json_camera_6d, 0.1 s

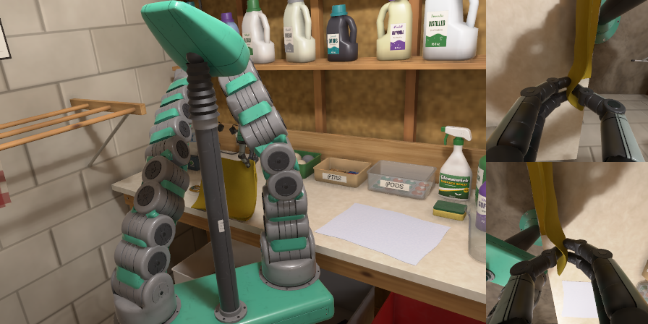R 27 2 1488, 10 94 33, 62 -32 72, 0, tips 0 -13 145, 12 2 146, -12 3 145. L -130 -25 1609, 10 96 26, -62 27 -74, 0, tips 0 14 144, 12 -2 145, -12 1 145. Camera 701, -10 -94 -34
{"right": {"position": [0.027, 0.002, 1.488], "rotation": [-0.779, -0.136, 0.612, 0.619, -0.320, 0.718], "gripper": 0.000, "thumb": [0.000, -0.013, 0.145], "index": [0.012, 0.002, 0.146], "middle": [-0.012, 0.003, 0.145]}, "left": {"position": [-0.130, -0.025, 1.609], "rotation": [0.775, 0.085, -0.626, -0.623, 0.267, -0.735], "gripper": 0.000, "thumb": [0.000, 0.014, 0.144], "index": [0.012, -0.002, 0.145], "middle": [-0.012, 0.001, 0.145]}}

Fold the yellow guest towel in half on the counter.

{"right": {"position": [0.048, 0.022, 1.518], "rotation": [-0.780, -0.137, 0.611, 0.618, -0.328, 0.715], "gripper": 0.000, "thumb": [0.000, 0.018, 0.126], "index": [0.012, -0.021, 0.132], "middle": [-0.012, -0.019, 0.132]}, "left": {"position": [-0.110, -0.005, 1.640], "rotation": [0.776, 0.091, -0.624, -0.622, 0.275, -0.733], "gripper": 0.000, "thumb": [0.000, -0.015, 0.128], "index": [0.012, 0.020, 0.133], "middle": [-0.012, 0.023, 0.132]}}
